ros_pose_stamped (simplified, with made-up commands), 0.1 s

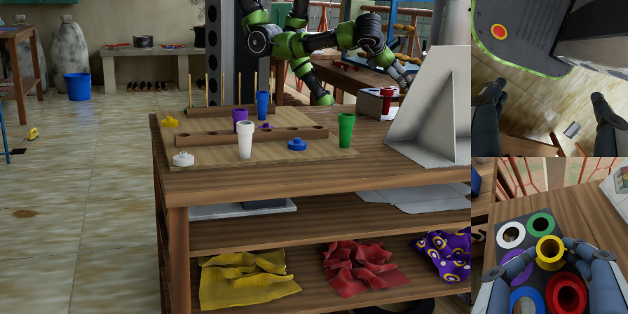R 597 111 904, 36 58 -73, 85 -53 0, 33, tips 0 -25 145, 12 25 147, -12 25 147. L 37 206 525, -38 -14 -91, -86 -31 41, 126, tips 0 75 145, 12 -74 147, -12 -74 146. Base. Camera 1486 -1169 1179, -76 55 -33, 58 81 1
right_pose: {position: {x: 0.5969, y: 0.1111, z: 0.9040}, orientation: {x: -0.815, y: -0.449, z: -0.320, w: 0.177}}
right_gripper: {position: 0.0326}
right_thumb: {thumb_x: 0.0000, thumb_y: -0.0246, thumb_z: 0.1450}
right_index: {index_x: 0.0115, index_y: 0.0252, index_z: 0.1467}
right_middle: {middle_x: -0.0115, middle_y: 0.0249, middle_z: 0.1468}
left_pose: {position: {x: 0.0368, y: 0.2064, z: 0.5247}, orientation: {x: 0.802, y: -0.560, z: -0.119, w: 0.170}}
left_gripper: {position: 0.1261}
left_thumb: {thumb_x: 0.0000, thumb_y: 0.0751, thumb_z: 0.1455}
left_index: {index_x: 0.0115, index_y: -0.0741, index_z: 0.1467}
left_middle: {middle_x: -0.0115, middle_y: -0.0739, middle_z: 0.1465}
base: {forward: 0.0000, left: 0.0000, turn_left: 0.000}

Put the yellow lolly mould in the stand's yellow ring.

right_pose: {position: {x: 0.5973, y: 0.1109, z: 0.8956}, orientation: {x: -0.815, y: -0.449, z: -0.320, w: 0.176}}
right_gripper: {position: 0.0178}
right_thumb: {thumb_x: 0.0000, thumb_y: -0.0151, thumb_z: 0.1423}
right_index: {index_x: 0.0115, index_y: 0.0169, index_z: 0.1448}
right_middle: {middle_x: -0.0115, middle_y: 0.0169, middle_z: 0.1450}
left_pose: {position: {x: 0.0368, y: 0.2062, z: 0.5247}, orientation: {x: 0.802, y: -0.560, z: -0.118, w: 0.171}}
left_thumb: {thumb_x: 0.0000, thumb_y: 0.0752, thumb_z: 0.1454}
left_middle: {middle_x: -0.0115, middle_y: -0.0741, middle_z: 0.1464}
base: {forward: -0.0001, left: -0.0001, turn_left: 0.000}
